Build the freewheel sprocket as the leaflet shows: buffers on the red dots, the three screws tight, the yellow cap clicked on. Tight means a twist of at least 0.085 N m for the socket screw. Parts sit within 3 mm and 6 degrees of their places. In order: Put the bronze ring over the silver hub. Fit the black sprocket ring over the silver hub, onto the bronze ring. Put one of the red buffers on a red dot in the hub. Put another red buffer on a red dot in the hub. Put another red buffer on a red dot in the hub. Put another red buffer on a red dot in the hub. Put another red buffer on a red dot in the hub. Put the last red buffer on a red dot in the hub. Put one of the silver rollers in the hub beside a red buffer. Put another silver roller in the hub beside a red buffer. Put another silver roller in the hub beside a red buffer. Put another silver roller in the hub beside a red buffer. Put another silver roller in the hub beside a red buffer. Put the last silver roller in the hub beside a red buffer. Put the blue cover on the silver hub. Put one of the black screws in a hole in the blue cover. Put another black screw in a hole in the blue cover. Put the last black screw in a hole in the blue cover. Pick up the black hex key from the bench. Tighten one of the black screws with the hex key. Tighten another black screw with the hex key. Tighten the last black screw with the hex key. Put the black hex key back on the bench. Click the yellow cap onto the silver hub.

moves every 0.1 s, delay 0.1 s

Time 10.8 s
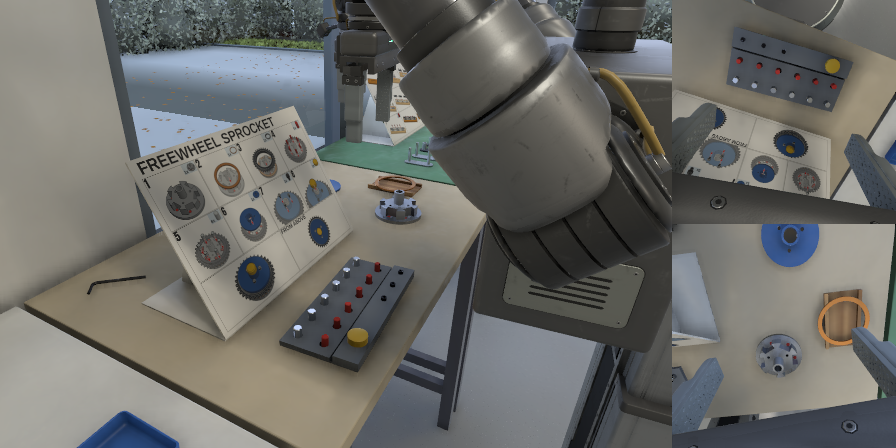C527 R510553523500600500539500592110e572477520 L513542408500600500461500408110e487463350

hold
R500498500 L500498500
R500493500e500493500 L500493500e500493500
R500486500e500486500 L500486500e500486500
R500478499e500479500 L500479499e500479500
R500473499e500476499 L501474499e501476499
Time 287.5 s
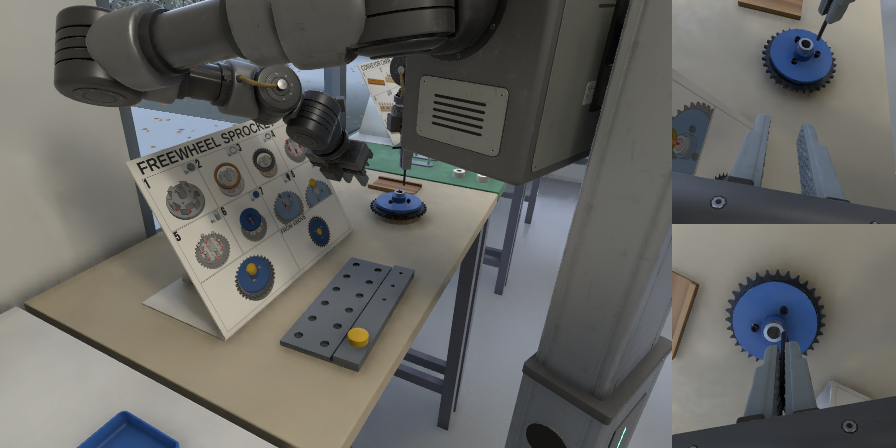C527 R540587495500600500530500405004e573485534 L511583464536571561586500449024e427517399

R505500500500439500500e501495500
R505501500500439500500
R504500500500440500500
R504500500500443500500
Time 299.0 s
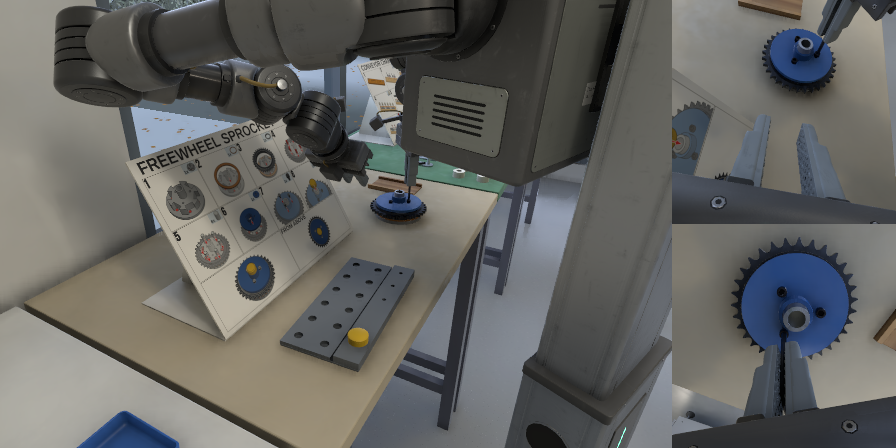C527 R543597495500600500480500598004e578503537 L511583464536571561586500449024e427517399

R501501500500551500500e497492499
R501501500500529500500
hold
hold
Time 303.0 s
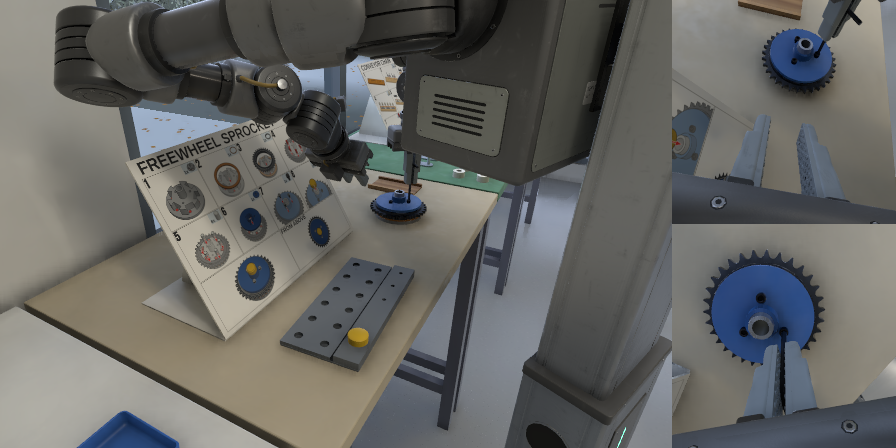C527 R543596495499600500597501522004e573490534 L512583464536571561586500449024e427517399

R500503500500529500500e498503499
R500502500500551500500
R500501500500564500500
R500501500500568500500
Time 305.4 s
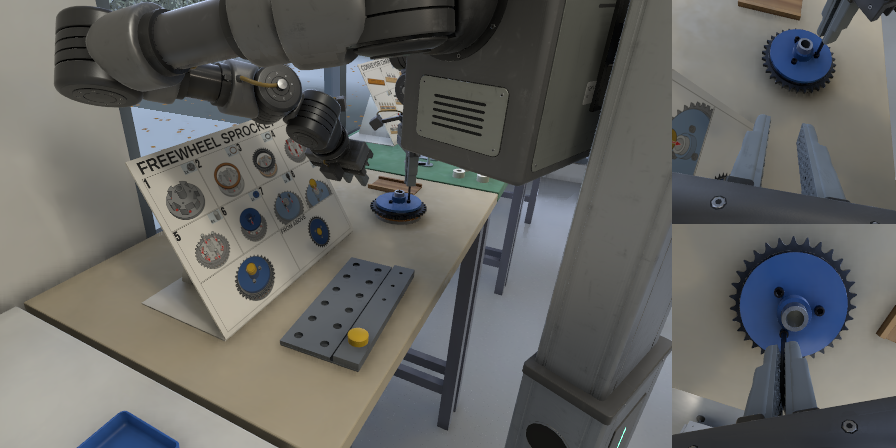C527 R543597495500600500487500599004e578501537 L512583464536571561586500449024e427517399

R500501500499543500500
R500501500500519500500
R501501500500504500500
hold
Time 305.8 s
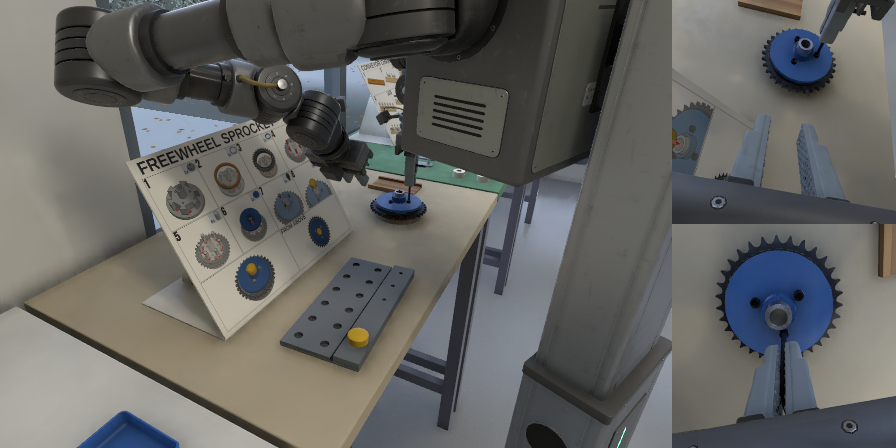C527 R543597495500600500546500589004e578502537 L512583464536571561586500449024e427517399

hold
R500497500500493500500
R500495500500483500500
R500494500500463499500
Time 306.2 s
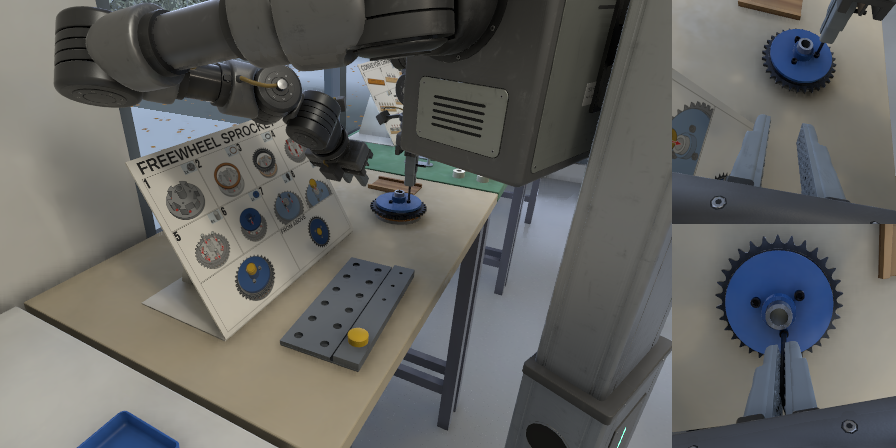C527 R543597495500600500542500591004e578502537 L511583464536571561586500449024e427517399

R501497500500446500500
R500499499500436500500e496493499
R500500500500434500500
R500499500500433500500
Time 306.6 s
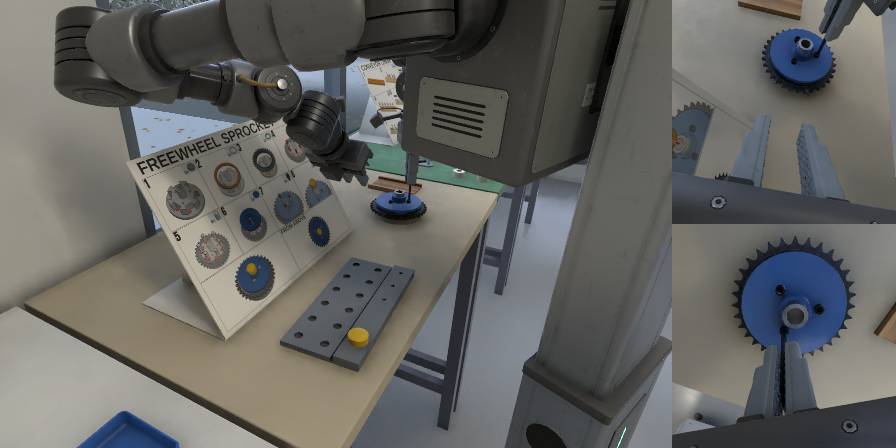C527 R544596495500600500474500597004e578500537 L512583464536571561586500449024e427517399

R500499500500433500500
R501500500500433500500e497493499
R500500500500433500500
R500500500500432500500
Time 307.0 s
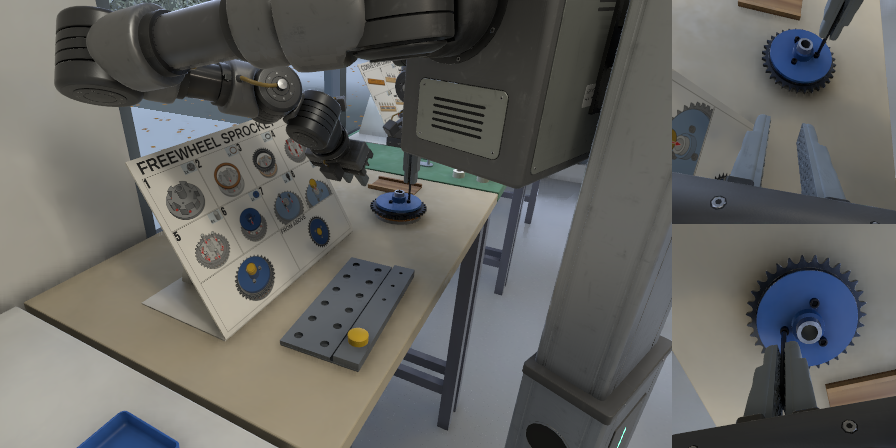C527 R544596495501600500409501542004e577498537 L512583464536571561586500449024e427517400

R500500499500432500500
R500500500500433500500e496494498
R500500500500434500500
R500500500500434500500
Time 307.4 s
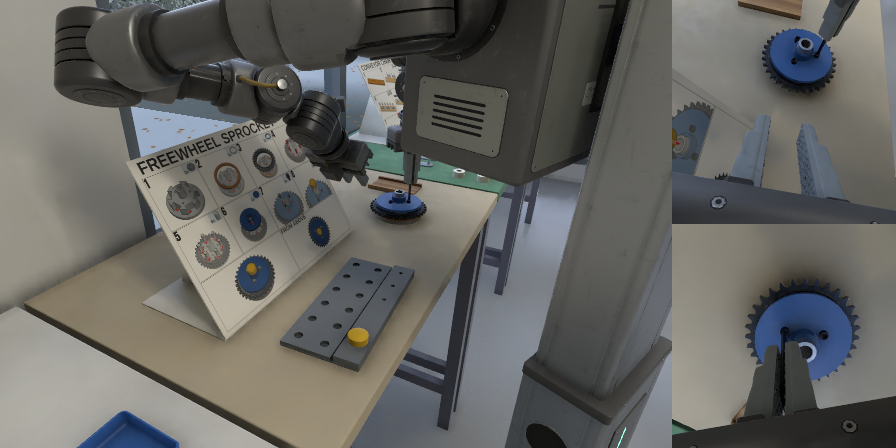C527 R543596495501600500410501456004e576496536 L512583464536571561586500449024e427517399

R501500500500433500500
R500499500500432501500e499494499
R500499500500433501500
R500499500500432500500
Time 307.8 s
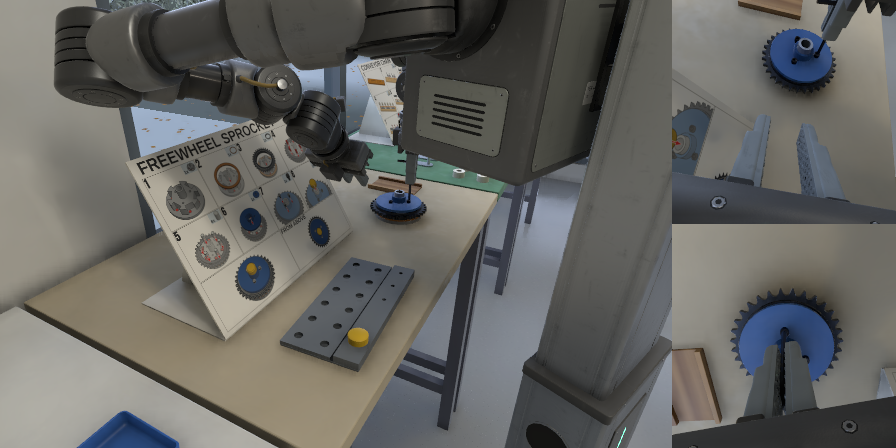C527 R543596495500600501476501403004e575494536 L511583464536571561586500449024e427517399

R500500500500433500500
R500500500500433500500e499496499
R500500500500433500500
R500500500500433500500e497492498
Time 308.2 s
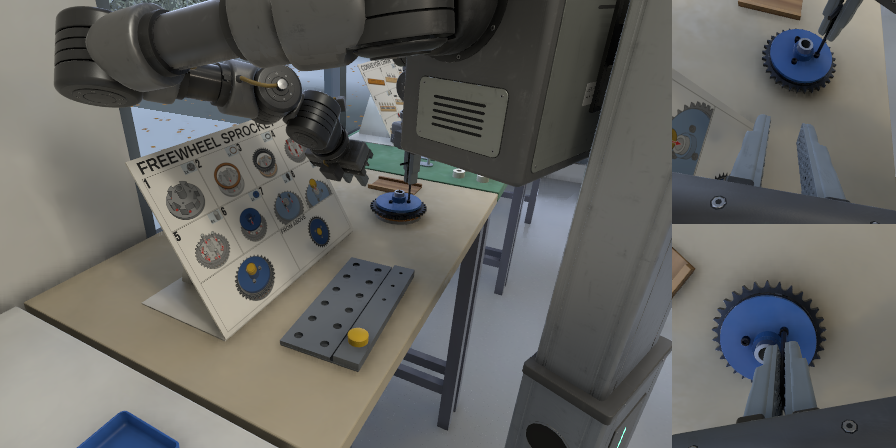C527 R543596495499600500560501420004e575493535 L512583464536571561586500449024e427517399

R500500500500433500500
R500500500500432500500
R500500500500437499500
R500500500500458499500
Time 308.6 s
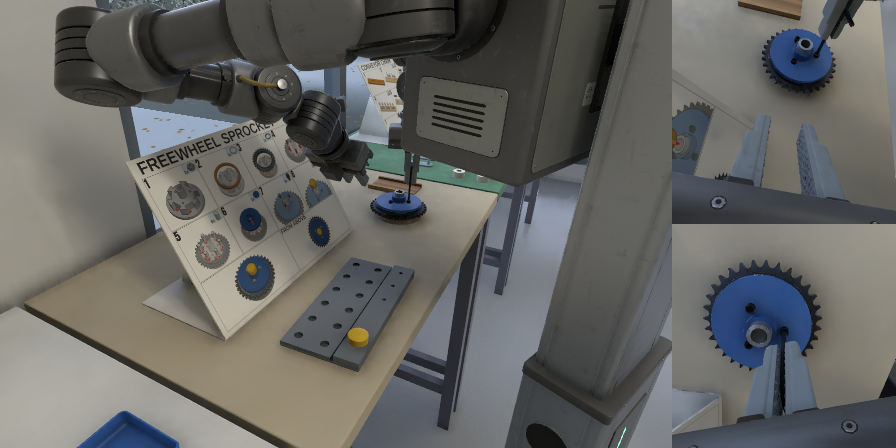C527 R543596495499600500600501496004e574491535 L512583464536571561586500449024e427517399

R500500500500480500500
hold
hold
hold
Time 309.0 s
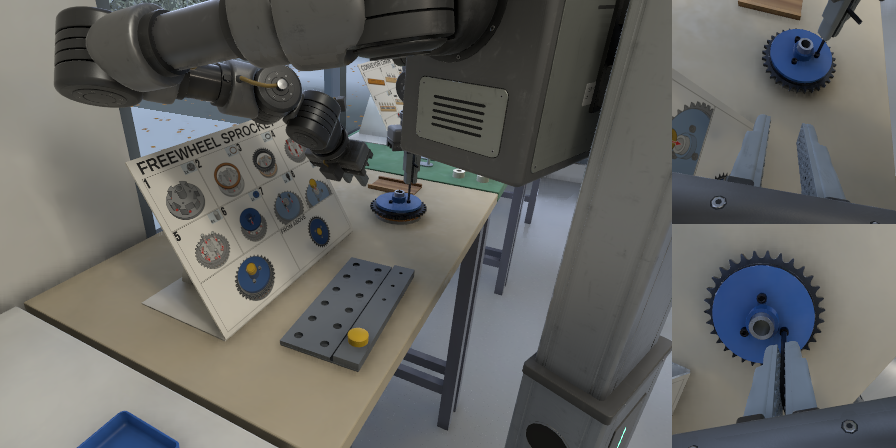C527 R543596495499600500597501523004e573490535 L511583464536571561586500449024e427517399

R500501500
R500503500
R500504500500503500500
R501504499500510500500
R500503500500530500500e498503499
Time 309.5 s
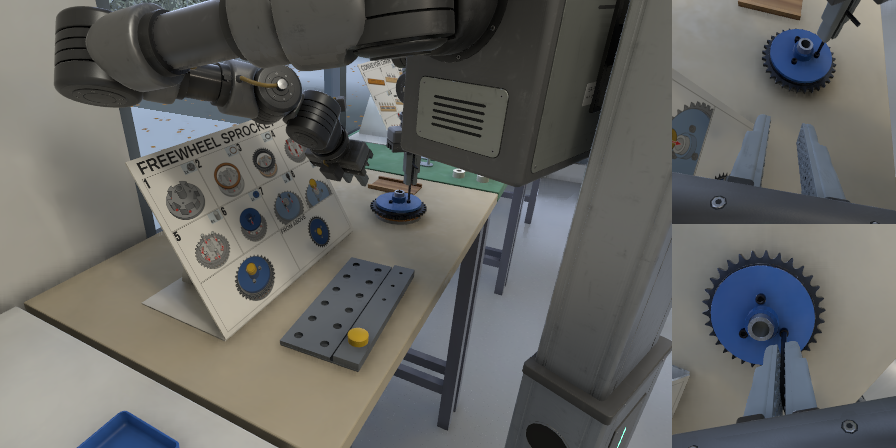C527 R543597495500600500598501522004e573491535 L511583464536571561586500449024e427517399

R500502500500550500500
R500501500499564500500
R500501500500568500500
R500501500500569500500e503505502
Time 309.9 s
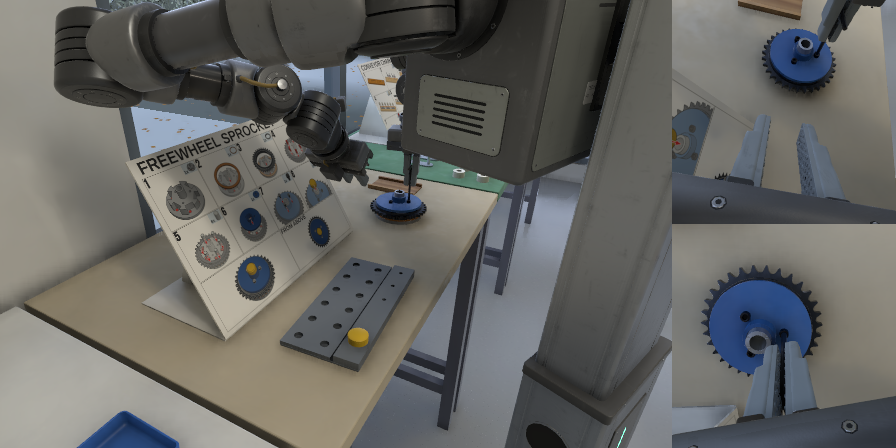C527 R543597495500600500590500457004e574493535 L511583464536571561586500449024e427517399

R500501500500568500500
R500501500500567500500
R500501500500567500500e502505501
R501501500500568500500
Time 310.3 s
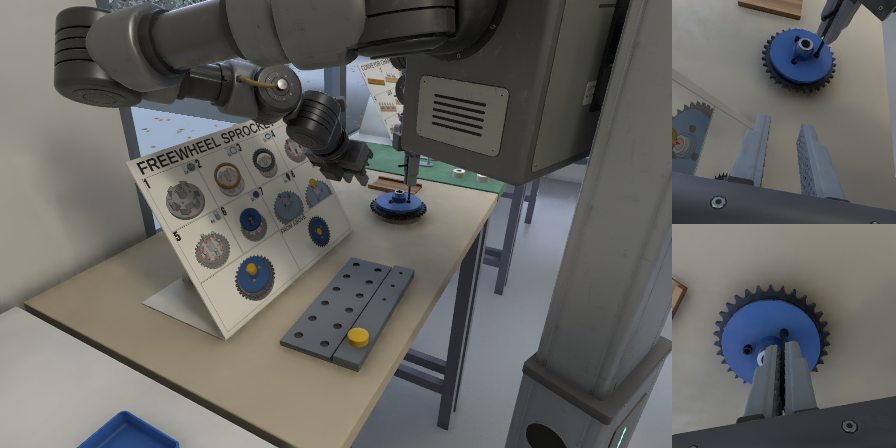C527 R543597495500600500534500406004e575495536 L512583464536571561586500449024e427517399

R501501500500568500500
R501501500500569500500e501506500
R500501500500568500500
R500501500500568500500
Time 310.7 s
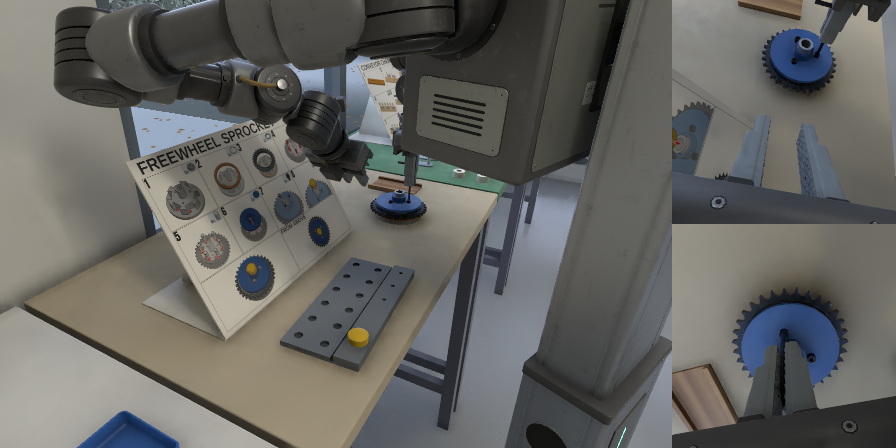C527 R543598495500600500438500421004e576497536 L511583464536571561586500449024e427517399

R500501500500568500500
R500501500500568500500e501505501
R500501500500568500500
R501501500500568500500
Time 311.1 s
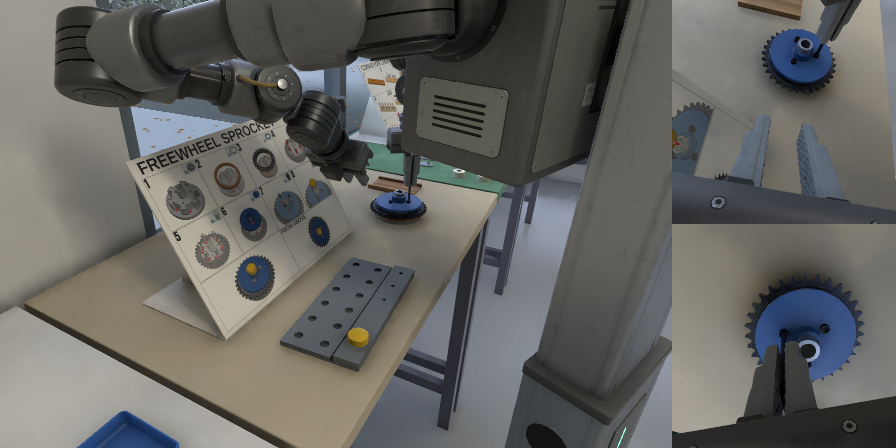C527 R543598495500600500400500498004e576499536 L512583464536571561586500449024e427517399

R501501500500568500500
R501501500500568500500e502505501
R501501500499568499500
R501501500499568500500
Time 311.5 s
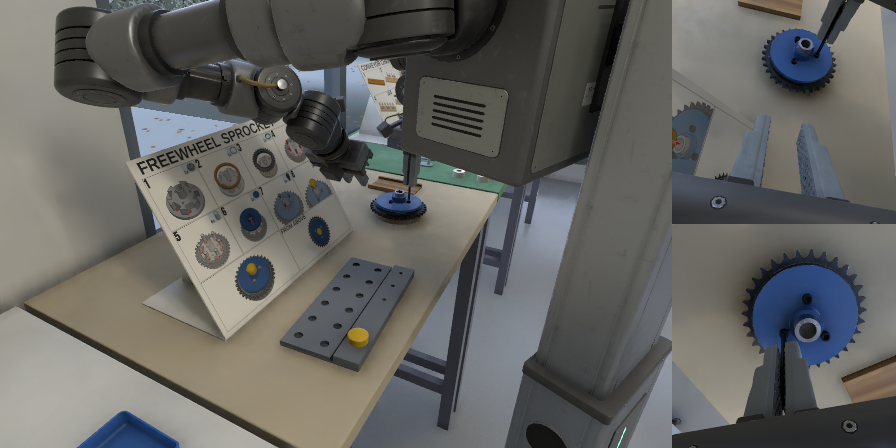C527 R543598495500600500436500577004e577501537 L511583464536571561586500449024e427517399

R501501500500568500500e503507501
R501501500500568500500
R500501500500564499500
R500501500499543500500e501501500
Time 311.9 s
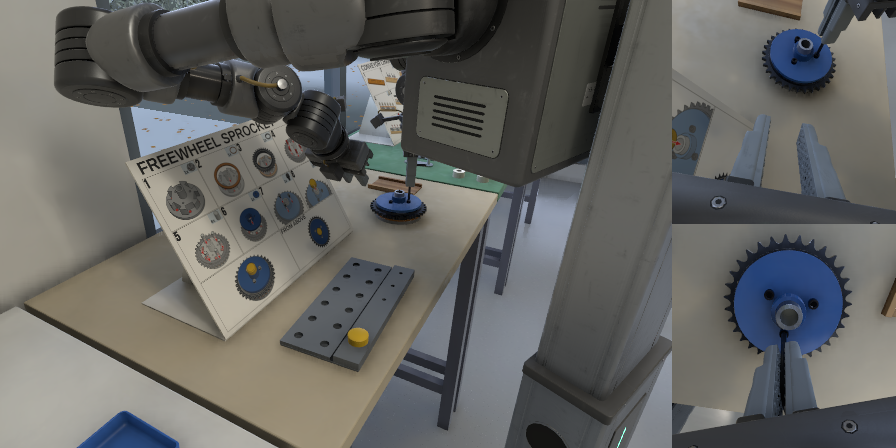C527 R543598495500600500509500600004e578503537 L512583464536571561586500449024e427517399

R501501500500519500500
R501501500500504500500
hold
hold
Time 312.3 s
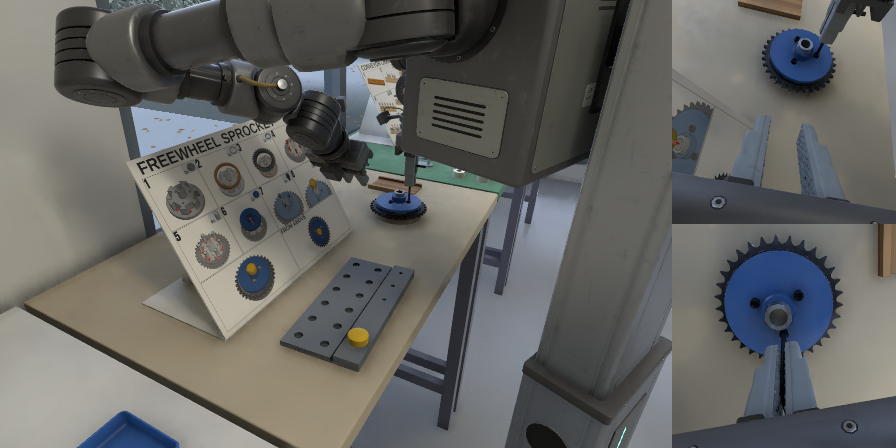C527 R543598495500600500546500589004e578503537 L512583464536571561586500449024e427517399

R501497500500493500500
R501495500500483500500
R501494500500464500500
R500497500500446500500
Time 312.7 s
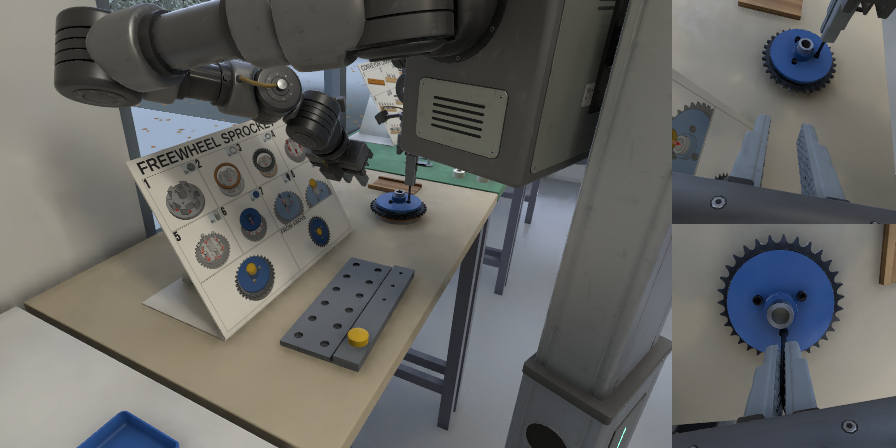C527 R544597495500600500534500594004e579502537 L511583464536571561586500449024e427517399

R499499499500435500500
R499500500500433500500e496495498 Le501500500
R500500500500434500500
R501500500500433500500
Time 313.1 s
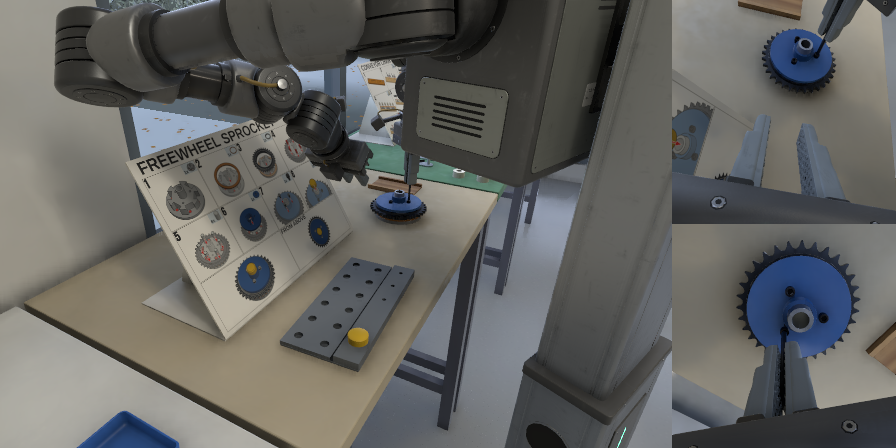C527 R543596495500600500454500589004e578501537 L512583464536571561586500449024e427517399

R501500500500432500500
R500499500500432500500e495493498
R500499500500433500500
R500499500500433500500
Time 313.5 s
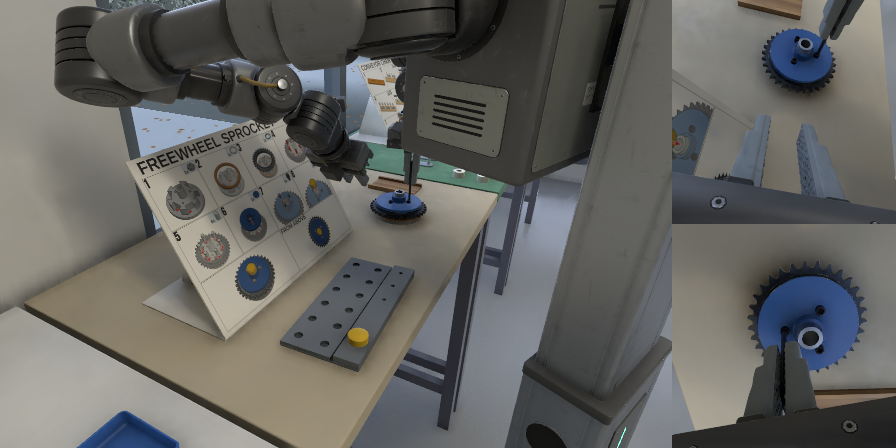C527 R543596495500600500402500521004e577499537 L512583464536571561586500449024e427517399

R500500500500433500500
R500500500500433500500e496494498
R500500500500433500500
R500500500500433500500
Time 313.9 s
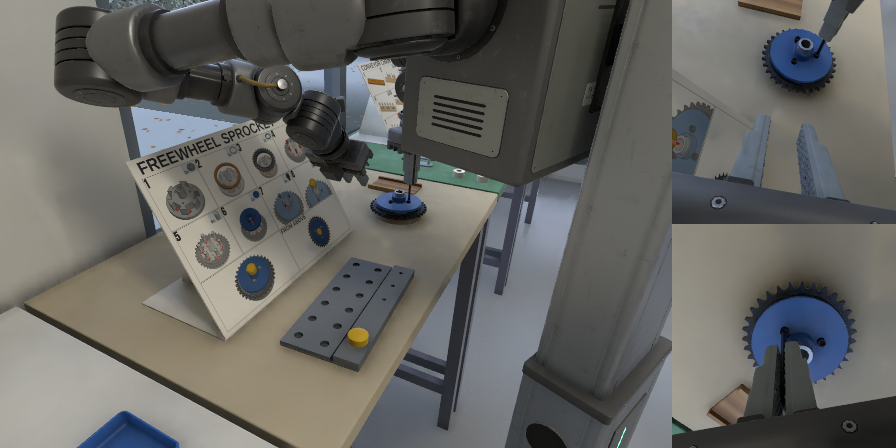C527 R543596495501600500415501447004e576497536 L512583464536571561586500449024e427517399

R500500499500432500500e499494500
R500500500500433500500
R500499500500433500500
R500500500499434500500
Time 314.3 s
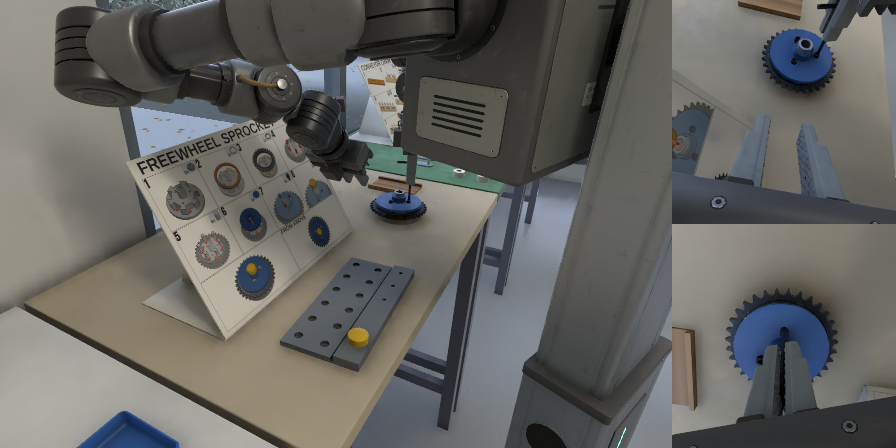C527 R543596495500600501498501400004e575495536 L512583464536571561586500449024e427517399

R500500500499433500500e500493500
R500500500500433500500
R500499500500432500500
R500500499500432500500
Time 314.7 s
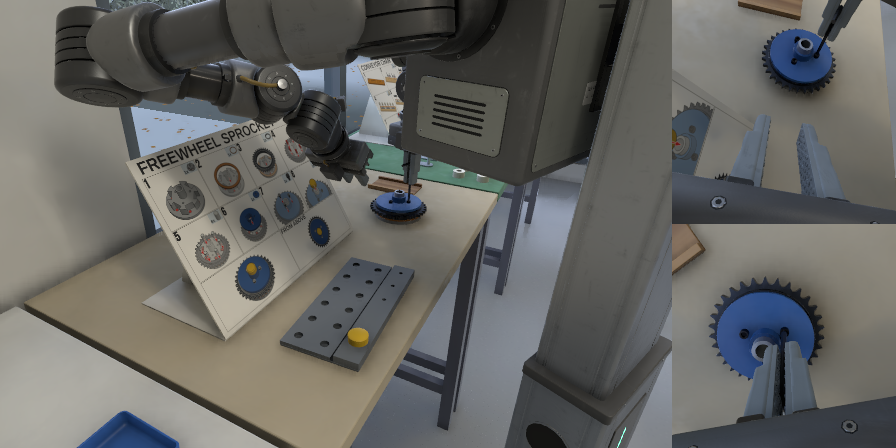C527 R543596495500600500568500427004e574493535 L512583464536571561586500449024e427517399

R500500500500433500500
R501500501500437500500e500494500
R501500500500457500500
R500499500500481500500
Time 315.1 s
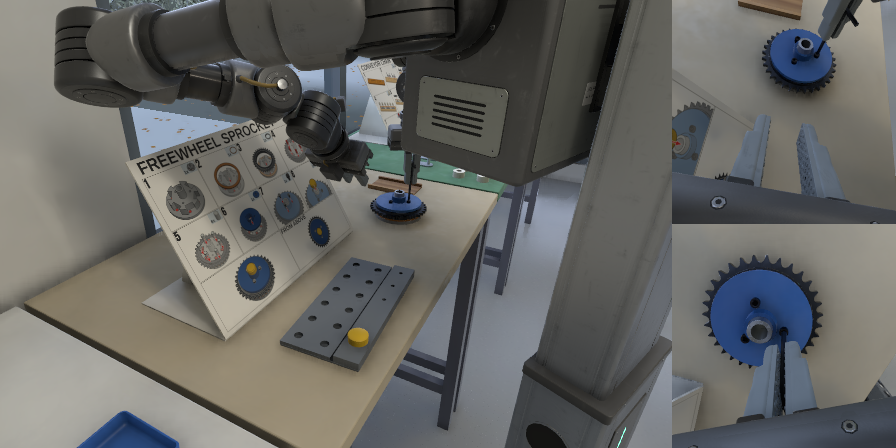C527 R544596495500600500599500514004e574492535 L511583464536571561586500449024e427517399

hold
hold
hold
R500502500
R500504500
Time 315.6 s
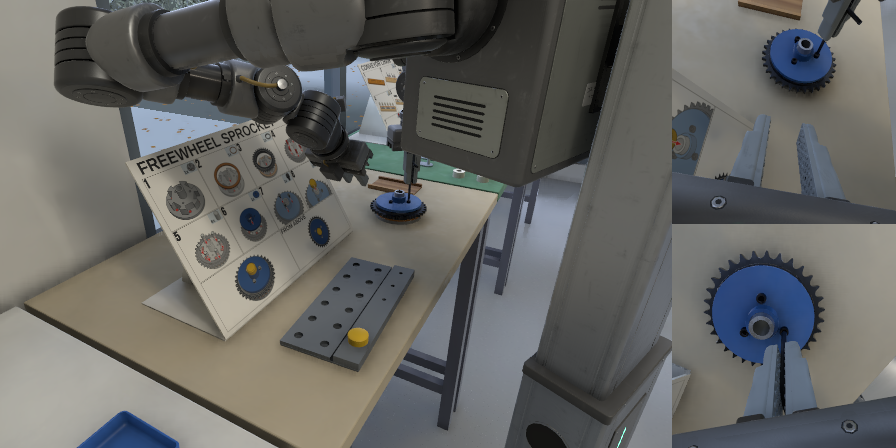C527 R543596495500600500598500522004e574491535 L512583464536571561586500449024e427517399

R501505500500503500500
R501504500500509500500
R500503500500528500500
R500501500500549500500
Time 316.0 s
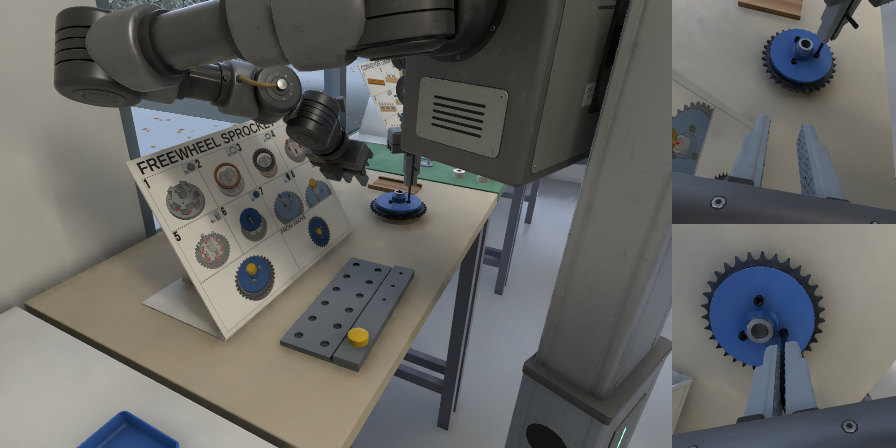C527 R543598495499600500599501514004e574492535 L511583464536571561586500449024e427517399

R500501500500562500500e501503501
R500501500500566500500
R500501500500566500500
R500501500500567500500
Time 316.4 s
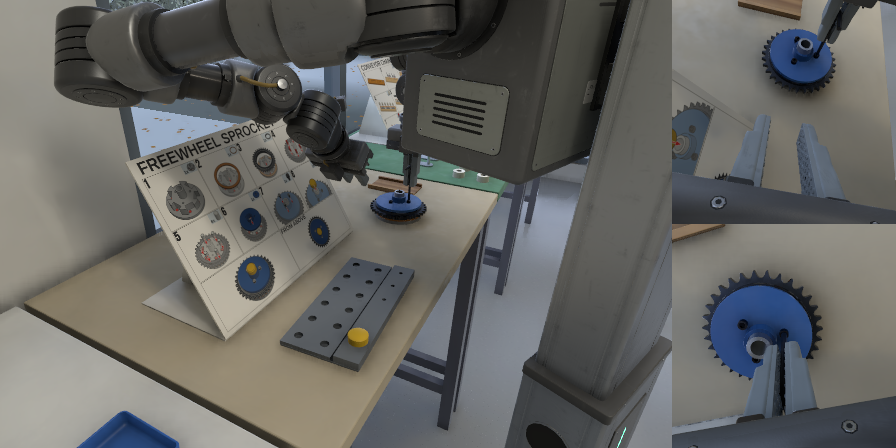C527 R543598495500600500586500449004e574494535 L512583464536571561586500449024e427517399

R500501500500566500500e503505501
R500501500500566500500
R501501500500566500500
R501501500500565500500e502506501
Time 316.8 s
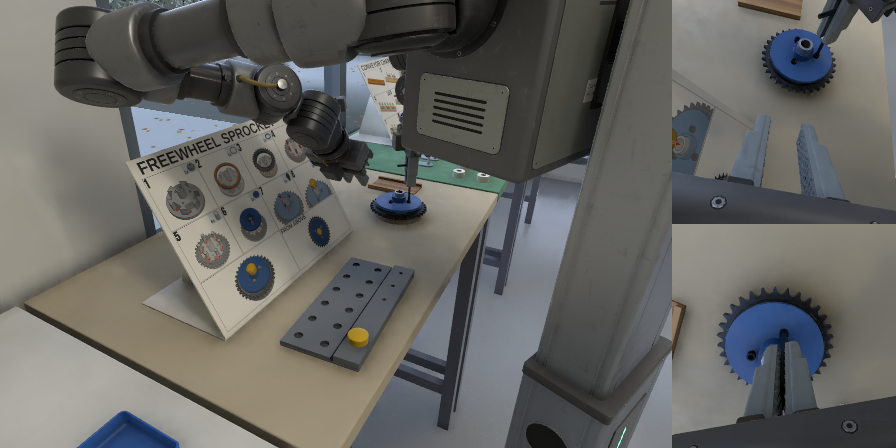C527 R543598495500600500505500400004e575496536 L512583464536571561586500449024e427517399

R501501500500565500500
R500501500500566500500
R500501500500566500500e500505500
R500501500500566500500
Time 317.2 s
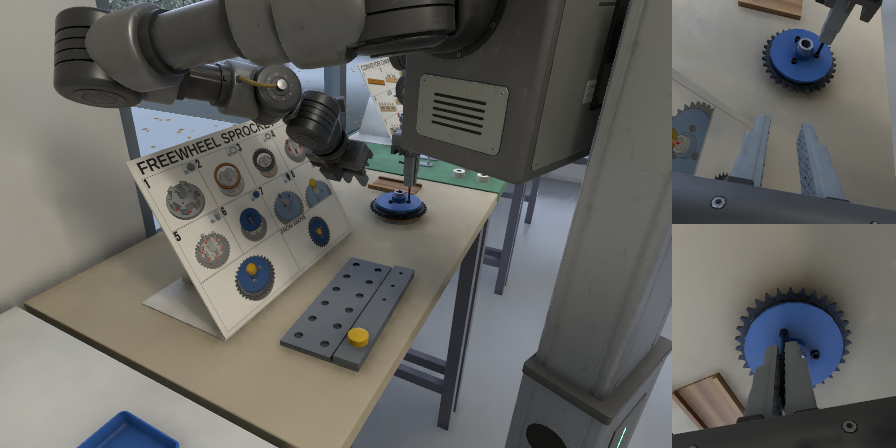C527 R543598495500600500428500431004e576498536 L511583464536571561586500449024e427517399

R500501500500566500500
R500501500500566499500
R501501500500566499500e501504501
R501501500500566500500
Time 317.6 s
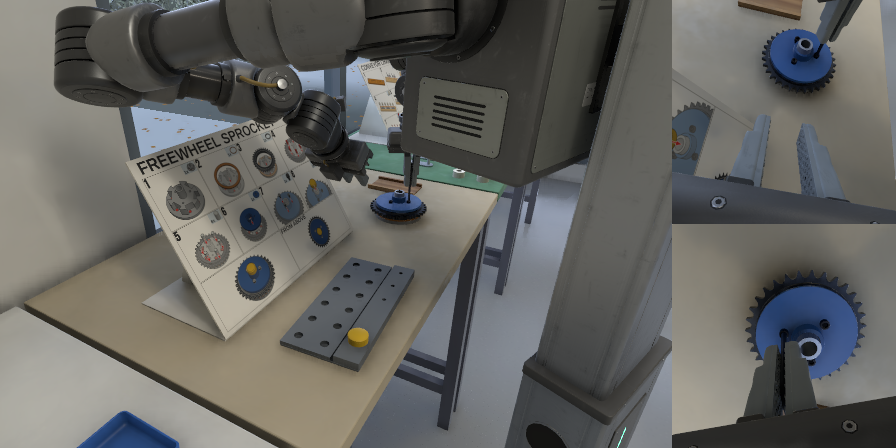C527 R543598495501600500401501510004e577500537 L512583464536571561586500449024e427517399

R501501500500566500500
R501501500500566500500
R501501500500566500500e502504501
R501501500500562500500
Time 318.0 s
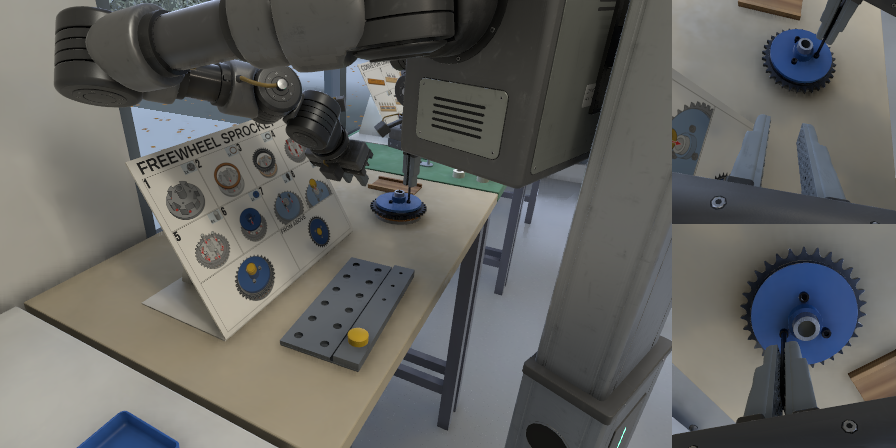C527 R543598495500600500443500582004e578502537 L512583464536571561586500449024e427517400

R500501500500542499500
R500501500500519499500
R500501500500505500500
hold
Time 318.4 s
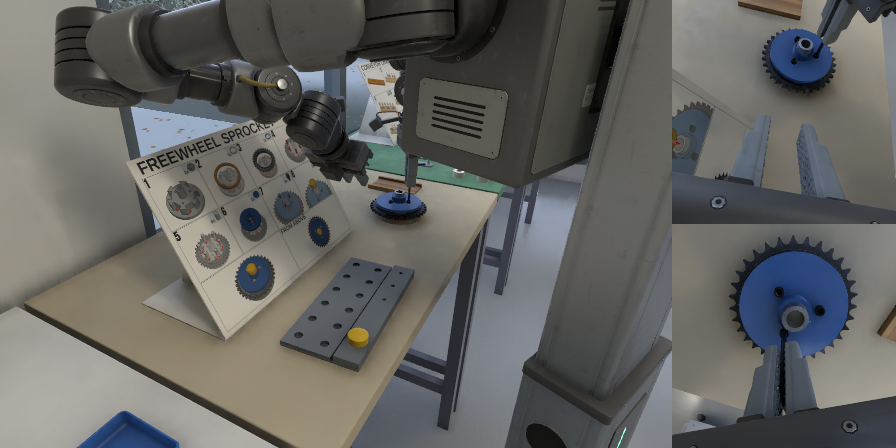C527 R543598495501600500487500599005e578503537 L511583464536571561586500449024e427517399

hold
R500501500500487500500
R500499500500475500500
R500488500500477500500
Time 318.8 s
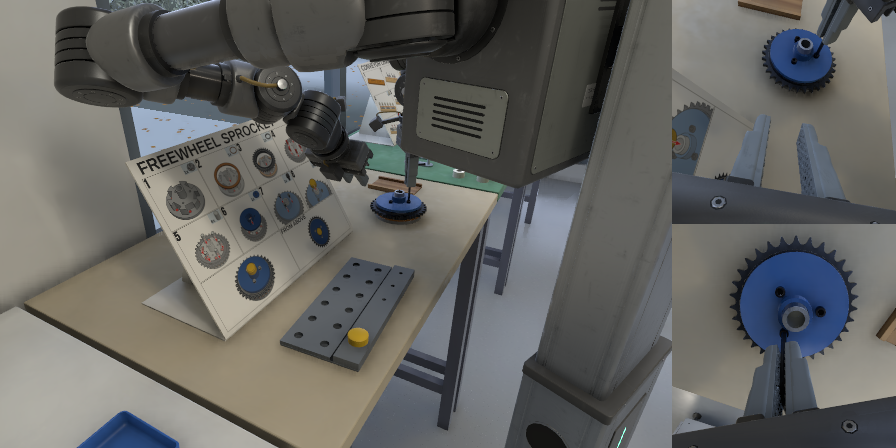C527 R543598495501600500484500599004e578503537 L512583464536571561586500449024e427517399

R500477500500486500500
R499471501500485500500
R499474501500474500500e499466499
R499483503499457500500e498468497
